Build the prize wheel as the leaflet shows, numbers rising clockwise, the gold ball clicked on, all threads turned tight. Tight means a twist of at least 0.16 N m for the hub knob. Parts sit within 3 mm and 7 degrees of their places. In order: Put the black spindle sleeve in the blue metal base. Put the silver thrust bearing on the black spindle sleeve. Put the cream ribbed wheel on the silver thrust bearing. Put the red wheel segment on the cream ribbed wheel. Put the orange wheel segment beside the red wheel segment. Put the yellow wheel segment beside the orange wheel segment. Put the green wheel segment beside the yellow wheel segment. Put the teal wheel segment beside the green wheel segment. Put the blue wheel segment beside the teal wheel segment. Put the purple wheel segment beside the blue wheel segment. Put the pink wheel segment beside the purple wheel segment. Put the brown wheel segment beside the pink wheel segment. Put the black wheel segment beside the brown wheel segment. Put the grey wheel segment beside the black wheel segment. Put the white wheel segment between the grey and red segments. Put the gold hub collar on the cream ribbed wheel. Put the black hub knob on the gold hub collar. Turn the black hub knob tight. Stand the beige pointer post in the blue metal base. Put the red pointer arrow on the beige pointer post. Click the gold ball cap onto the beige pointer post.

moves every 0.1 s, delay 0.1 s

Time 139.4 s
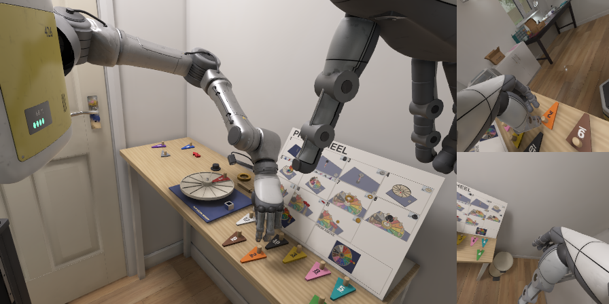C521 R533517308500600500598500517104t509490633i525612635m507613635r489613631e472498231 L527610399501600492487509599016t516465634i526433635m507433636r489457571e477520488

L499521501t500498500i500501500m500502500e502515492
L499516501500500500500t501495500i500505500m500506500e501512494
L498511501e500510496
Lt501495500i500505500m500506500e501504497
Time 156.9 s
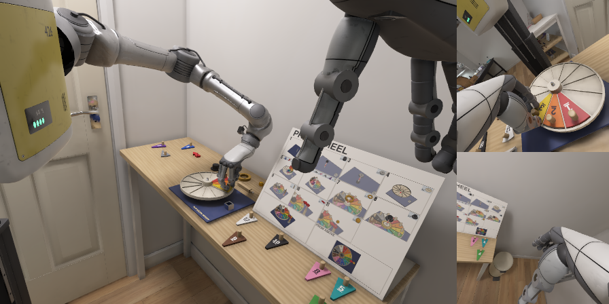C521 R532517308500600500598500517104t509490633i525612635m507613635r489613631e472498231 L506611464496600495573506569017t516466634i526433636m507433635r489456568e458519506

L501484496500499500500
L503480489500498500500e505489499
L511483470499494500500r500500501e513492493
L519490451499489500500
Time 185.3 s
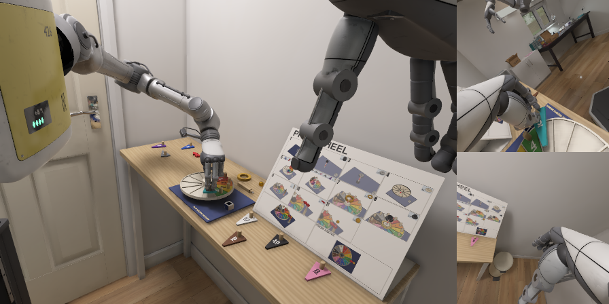C521 R532517308500600500598500517104t509490633i525612635m507613635r489613631e472499231 L490605448504596473471527592003t517459634i525439635m507440635r488454560e409534520

Lt498493498
Lt498493498
Lt498494498
Lt498494498
Lt498494498
L499500501t498493498
L499505502500502501500t498493498
L499510503500505501500t498493498
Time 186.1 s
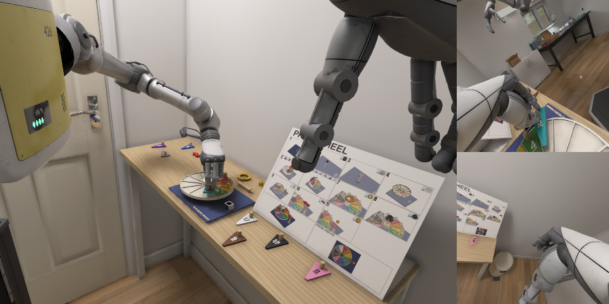C521 R533517308500600500598500517104t509490633i525612635m507613635r489613631e472499231 L490605448504596473471527592003t517459634i525439635m507440635r488454560e409534520

L499511503500504501500t498494498
L499508503t498494498
L498503506t498494498
L497500508t498494498
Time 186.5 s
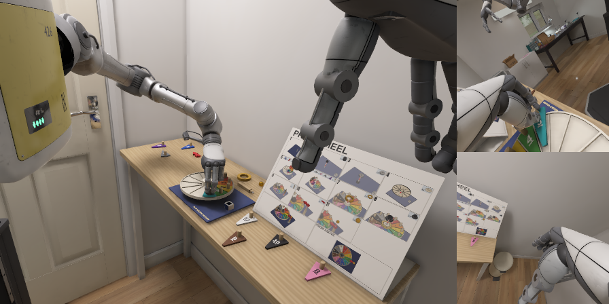C521 R533517308500600500598500517104t509490633i525612635m507613635r489613631e472499231 L490609450502596473475526593003t517458634i525439635m507440635r488454560e411537519

L497500508502500500500t498494498
L498502506504500501500t498494498
L499504500509500502500t497494498
L500505494512500502500t498496499i500504499
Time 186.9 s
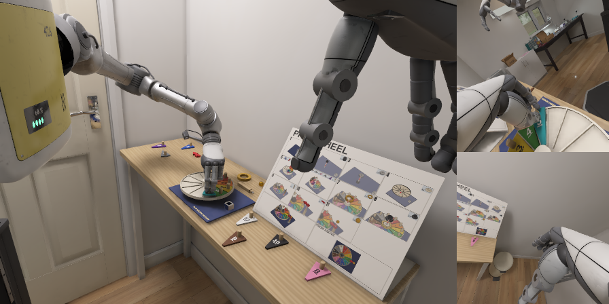C521 R532517308500600500598500517104t509490633i525612635m507613635r489613631e472499231 L490610453501597476475524594003t517458634i525438635m507440635r488454560e410536520

L500502494509501501500t499499500i500502500m500501500
L500500497t500501500i499500500m500500499
Li499499500m500499500
Lt500501500m500499500
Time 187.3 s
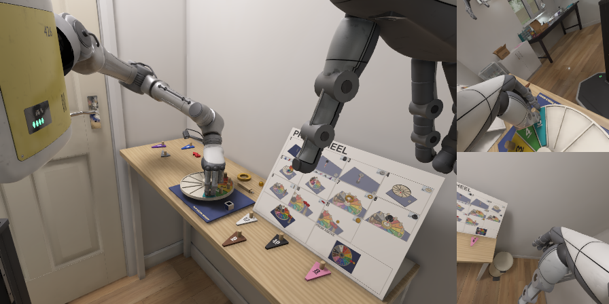C521 R533517308500600500598500517104t509490633i525612635m507613635r489613631e472499231 L490611452499599488475512596004t517459634i526438636m507439635r488454560e413535520

Lt500501500i500499499m500499500
Lt499504500i500497499m500497500
Lt499506500i500495500m500495500
Lt499506500i500496500m500495500
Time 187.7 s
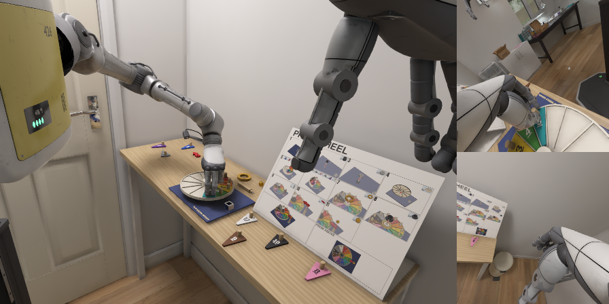C521 R532517308500600500598500517104t509490633i525612635m507613635r489613631e472499231 L490611452500599487475512596007t517460634i525435635m507437635r488454560e413535520

Lt500502500i500499500m500498500
L499498500t500501500i500502500
L499495500
L499491500t500499500
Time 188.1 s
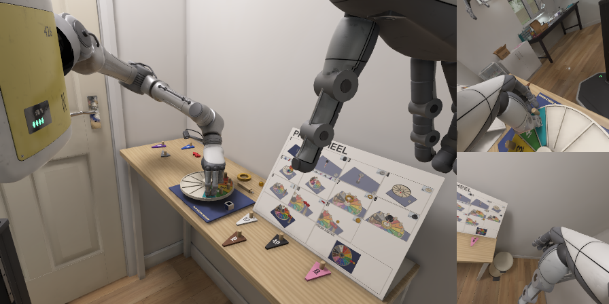C521 R533517308500600500598500517104t509490633i525612635m507613635r489613631e472499231 L490611452500599487475512596015t516464634i525432635m507433635r488454560e413535520

L498485503500499500500t500501500r500501504e500487504
L496480510500498500500m500499500r501503507
L490482528500494500500i500499500r501503507
L484489546501489500500r500501506
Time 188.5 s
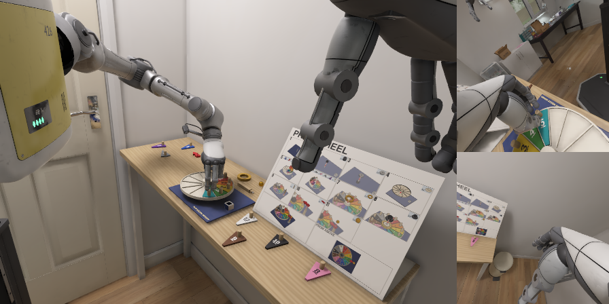C521 R533517308500600500598500517104t509490633i525612635m507613635r489613631e472498231 L489604455500599487473512596016t516465634i525434635m507433635r489456566e410527522

L480497559501485500500r500500504
L478501563500483500500
L479503564500481500500
L479503563501479500500r500500501e475472500
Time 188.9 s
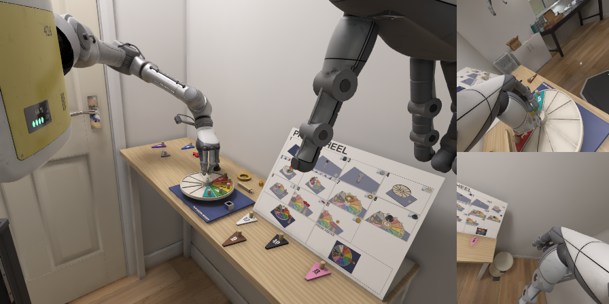C521 R532517308500600500598500517104t509490633i525612635m507613635r489613631e472498231 L482603480503599488453512587016t516465634i525433635m507433635r489457571e395514525

L479503563501477500500e477473499
L479503563502476500500e480476499
L478504563502475500500e484481498
L479503562501475500500
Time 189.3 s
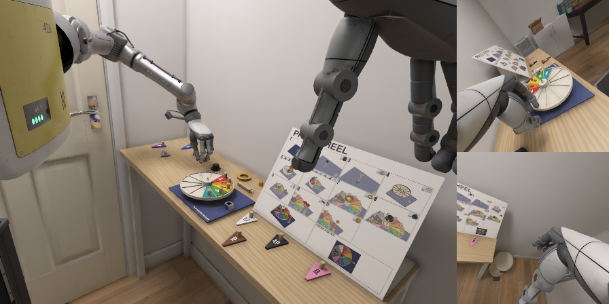C521 R532517308500600500598500517104t509490633i525612635m507613635r489613631e472498231 L476605503506599490430511570016t516465634i525433635m507433635r489457571e388505525

L479502563501475500500
L478503562501475501500
L479503562502475501500
L479503562502476501500
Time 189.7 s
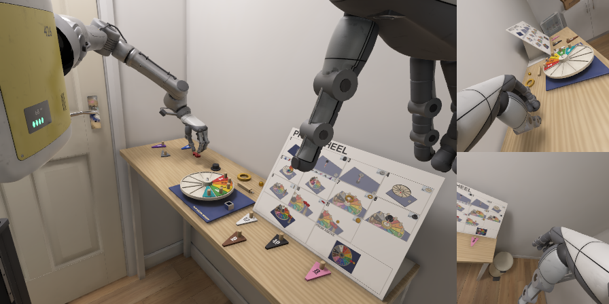C521 R532517308500600500598500517104t509490633i525612635m507613635r489613631e472499231 L469606530509599494409510541016t516465634i525433635m507433635r489457571e382501524

L479503562501477500500
L479503562501479500500
L480504562502481501500
L481503560502483501500
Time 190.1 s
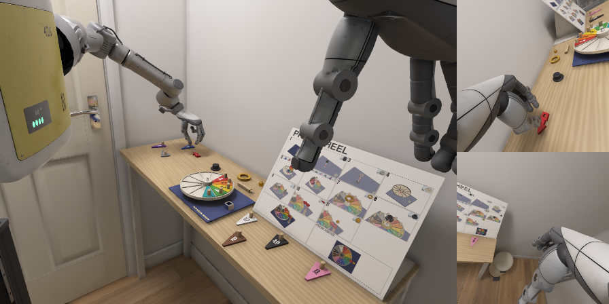C521 R532517308500600500598500517104t509490633i525612635m507613635r489613631e472499231 L462608558509600498401510509016t516465634i525433635m507433635r489457571e379505524

L483503551501486500500
L486502540501490500500
L491501526501494501500
L496500514501497501500e510506502
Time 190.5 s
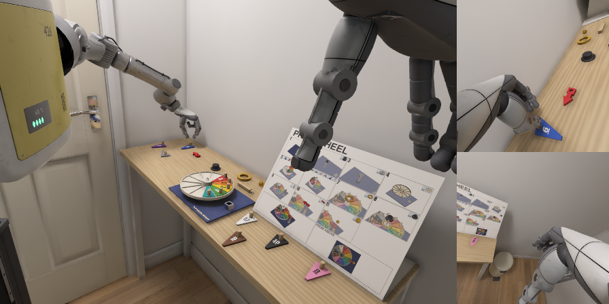C521 R532517308500600500598500517104t509490633i525612635m507613635r489613631e472499231 L456609582509600500401509487016t516465634i525433635m507433635r489457571e382515523

L498499505
L499499501
hold
hold
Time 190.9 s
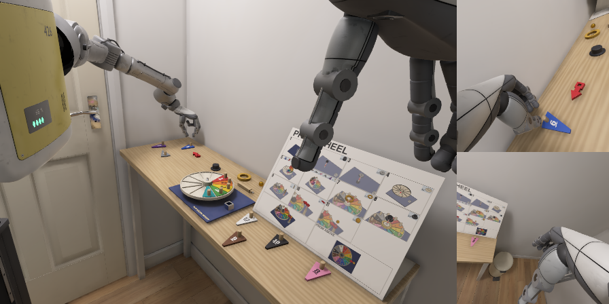C521 R533517308500600500598500517104t509490633i525612635m507613635r489613631e472499231 L455609585508600501401508486016t516465634i525433635m507433635r489457571e383515524

L500499498
hold
hold
hold
hold
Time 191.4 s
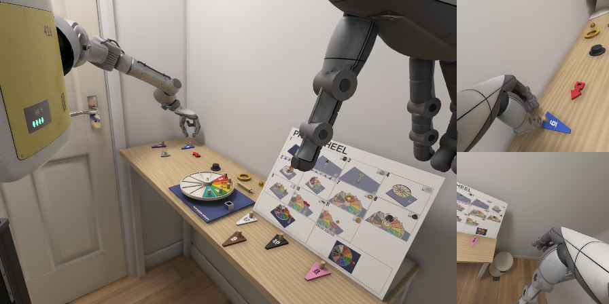C521 R532517308500600500598500517104t509490633i525612635m507613635r489613631e472499231 L455610585508600501401508486016t516465634i525433635m507433635r489457571e383515524

L500506498
L501515497
L501521497
L499521499i500501500m500502500
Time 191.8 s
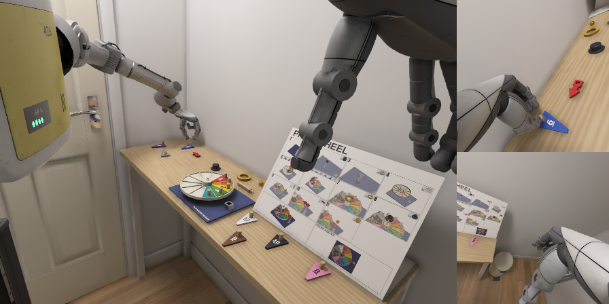C521 R532517308500600500598500517104t509490633i525612635m507613635r489613631e472499231 L456615584508600501401508486016t516465634i525433635m507433635r489457571e384520523

L499516499t500497500i500504500m500505500
L499510499
Lt500497500i500505500m500505500
Lt500497500i500505500m500505500
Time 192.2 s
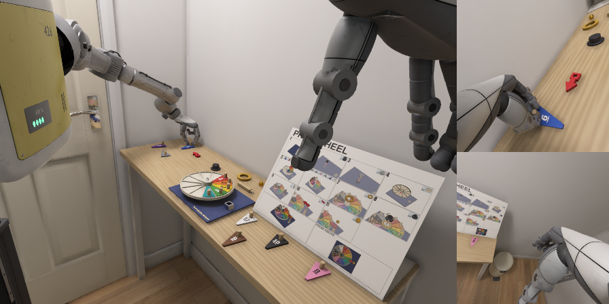C521 R532517308500600500598500517104t509490633i525612635m507613635r489613631e472499231 L456620584508600501401508486010t516463634i525436635m507437635r489457571e385525522

L499498499t500497501i500505500m500505500
Lt500497501i500505500m500505500
Lt500499499i500501499m500501499
Lt501494497i499502498m500502498r500500499
